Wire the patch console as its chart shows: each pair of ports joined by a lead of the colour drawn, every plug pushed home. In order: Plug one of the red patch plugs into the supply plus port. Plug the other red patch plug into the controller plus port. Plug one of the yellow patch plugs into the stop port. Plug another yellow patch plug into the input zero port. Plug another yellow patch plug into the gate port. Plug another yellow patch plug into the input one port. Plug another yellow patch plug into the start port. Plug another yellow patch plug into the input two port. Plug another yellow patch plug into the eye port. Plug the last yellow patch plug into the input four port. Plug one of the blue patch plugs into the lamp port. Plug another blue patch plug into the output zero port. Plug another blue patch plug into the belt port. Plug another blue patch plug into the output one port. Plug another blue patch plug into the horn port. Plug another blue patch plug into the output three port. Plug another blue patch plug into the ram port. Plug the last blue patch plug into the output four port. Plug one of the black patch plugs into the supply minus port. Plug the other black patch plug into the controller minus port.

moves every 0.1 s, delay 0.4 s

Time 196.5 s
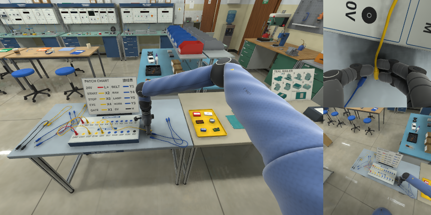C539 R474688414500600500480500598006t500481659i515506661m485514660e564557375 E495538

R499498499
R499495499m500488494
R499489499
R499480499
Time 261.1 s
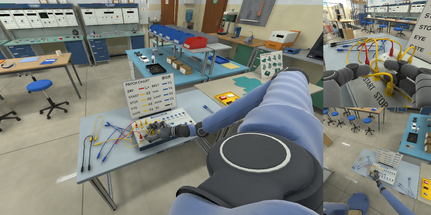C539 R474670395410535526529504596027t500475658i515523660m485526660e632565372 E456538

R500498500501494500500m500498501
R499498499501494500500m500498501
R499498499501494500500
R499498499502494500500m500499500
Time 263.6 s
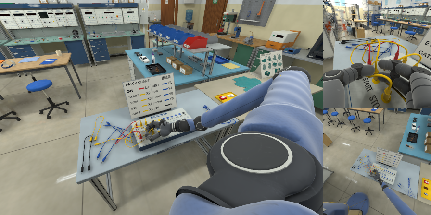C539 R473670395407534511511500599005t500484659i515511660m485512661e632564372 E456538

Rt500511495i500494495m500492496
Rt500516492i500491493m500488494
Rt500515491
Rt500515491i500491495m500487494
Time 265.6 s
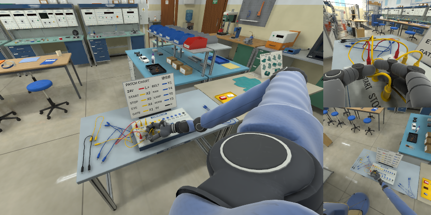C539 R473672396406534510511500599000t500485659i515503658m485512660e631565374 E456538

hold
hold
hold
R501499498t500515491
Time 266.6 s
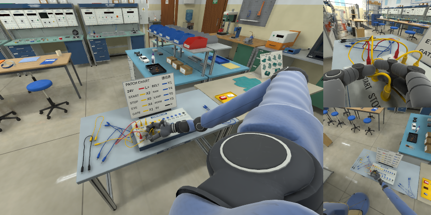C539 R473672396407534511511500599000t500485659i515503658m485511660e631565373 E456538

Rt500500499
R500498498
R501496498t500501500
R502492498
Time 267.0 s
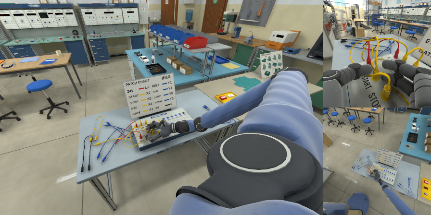C539 R473672396407534510511500599021t500477660i515521660m485520660e631565373 E456538

R504487498
R507482498
R510475497
R514469496500500498500
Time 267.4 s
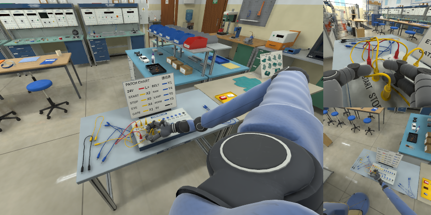C539 R474671395407534510511500599022t500477659i515522660m485521660e632565372 E456538

R519463496500500496500
R525456496500500494500
R532452495499499492500e537471451
R535450495498499491500e534473448
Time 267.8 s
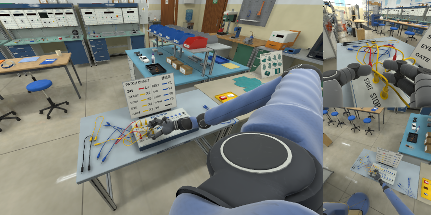C539 R477663394407535511511500599022t500477659i515522660m485521660e637561368 E456538

R532454495499499492500e529477452
R526462496499499493500
R518473498499499495500
R509483499499500496500
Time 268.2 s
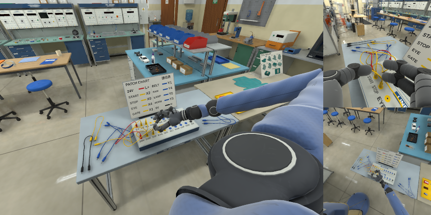C539 R489644393411544511512500599022t500477659i515522660m485521660e651549350 E456538

R503492500
hold
hold
hold
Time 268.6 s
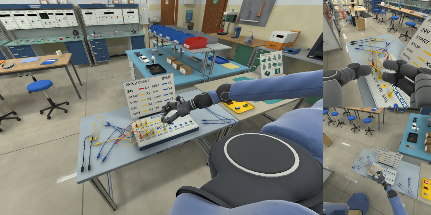C539 R500630392415552510512500599022t500477659i515522660m485521660e660540334 E456538

hold
hold
R499499498
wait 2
R496498499500496499500
R491498499500492498500
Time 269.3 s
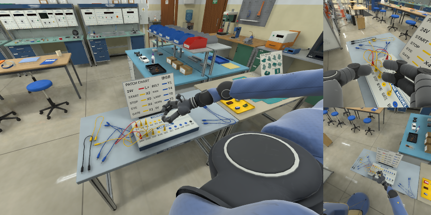C539 R500629392416553510512500599022t500477659i515522660m485521660e660540333 E456538

R484498500501486496500
R477498500501481493500
R472499501502477492500
R469499500502475491500
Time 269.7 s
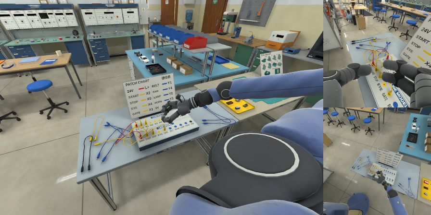C539 R499629392416553508509500600022t500477659i515522660m485521660e660540334 E456538

R469498499503475491500
R470496499504476492500
R471496498504476493500
R470497497505476493500
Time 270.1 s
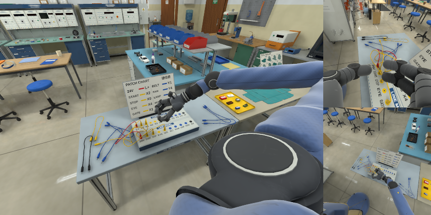C539 R491629392421560487482499598022t500477659i515522660m485521660e651545350 E456538

R470498497506477493500
R470497496506477493500
R470496496507475494500
R471497497507476494500
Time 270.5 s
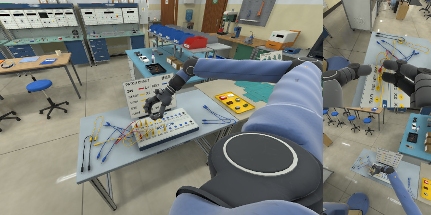C539 R479629391437569464448498586022t500477659i515522660m485521660e632556372 E456538

R477497497506481495500e442503528
R483497496505485497500e459492518
R486497496505487498500e466482515
R486498496504488498500e468476513
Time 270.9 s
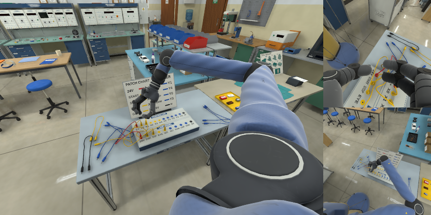C539 R467628390458577452421496562022t500477659i515522660m485521660e605566392 E456538

R485499497504488498500e468473511
R482500497506485499500e463471510
R478502497507482499500e455469511
R476503497508480499500e451469510
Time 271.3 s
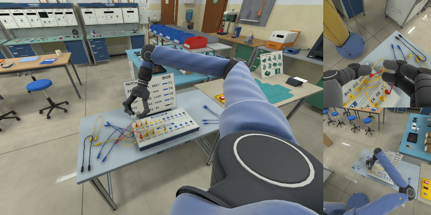C539 R460628389473582449410496542022t500477659i515522660m485521660e585563401 E456538

R474507497509477500500e445464507
R471512496510473500500e438457504
R469514496511471502500e436454499
R470515496511470503500e443467497
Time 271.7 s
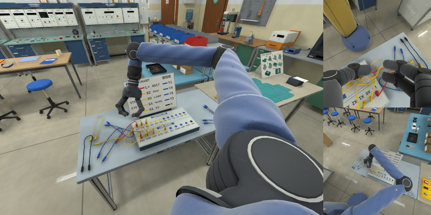C539 R453628389485586451403495522022t500477659i515522660m485521660e569550406 E456538

R472514496510471504500e449482496
R472514496509471505500
R471515496509471507500
R470515495508471508500
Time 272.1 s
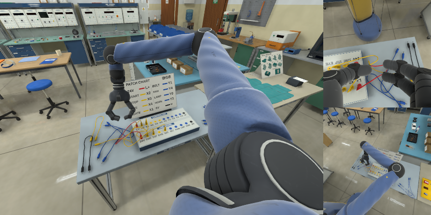C539 R440635388503592461403494478022t500477659i515522660m485521660e543533407 E456538

R471515494507471508500e471499496
R471515494506472509500e475500496
R471515495505472510500e483503498
R472515495504472510500e486507499
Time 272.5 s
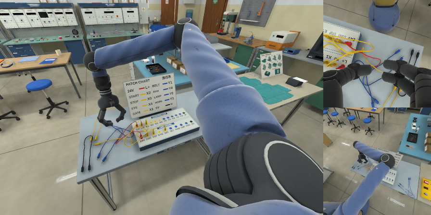C539 R428642388510597477423493437022t500477659i515522660m485521660e523526406 E456538

R472515495502471511500e488508499
R472515495501471511500
R473515496500472511500
R473518496499473511500
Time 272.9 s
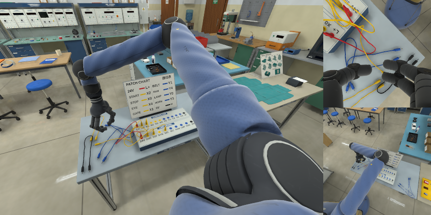C539 R415650387505599489458492409022t500477659i515522660m485521660e512526404 E456538

R475524497498476509500
R479530497498481508500
R486534498498487506500e490523501
R493534498499493504500
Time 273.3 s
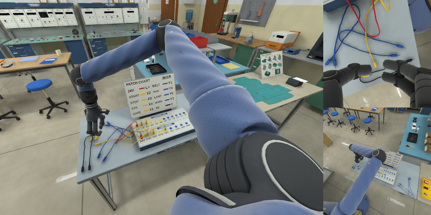C539 R402657385495599491503491400022t500477659i515522660m485521660e506528403 E456538

R498526497
R500518498
R500507499
hold
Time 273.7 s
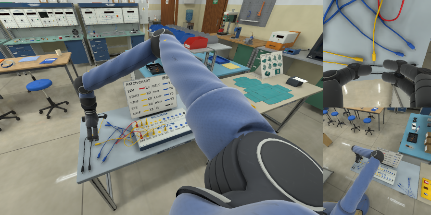C539 R393670385489598485533490406022t500477659i515522660m485521660e501536403 E456538

R501499498500500500500
hold
hold
R500502499
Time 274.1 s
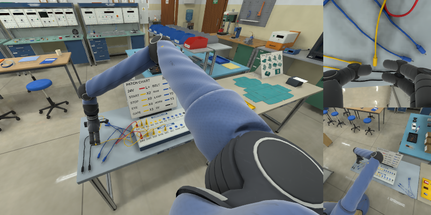C539 R392679385487598485535490407022t500477659i515522660m485521660e499542403 E456538

R501506500
R501512500
R501515501
R501516501
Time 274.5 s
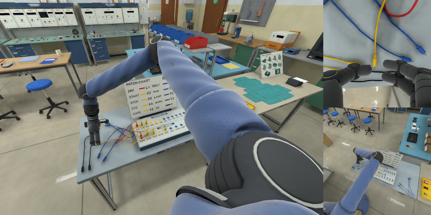C539 R392679385487598485535490407022t500477659i515522660m485521660e500542404 E456538

R502514501
R502510499
R501504499
R501501499
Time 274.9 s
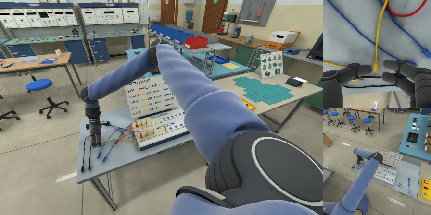C539 R393685385488598485535490407022t500477659i515522660m485521660e499546404 E456538

hold
hold
hold
hold
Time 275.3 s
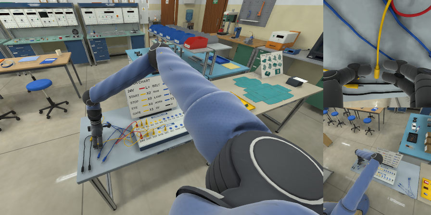C539 R393689386487598485535490407022t500477659i515522660m485521660e499549404 E456538

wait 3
Rt500505500i500495500m500495500
hold
Ri500495500m500495500
Rt500503500i500495500m500495500
Rt500503500i500495500m500495500
Rt500503500i500495500m500495500
Rt500504500i500495500m500495500
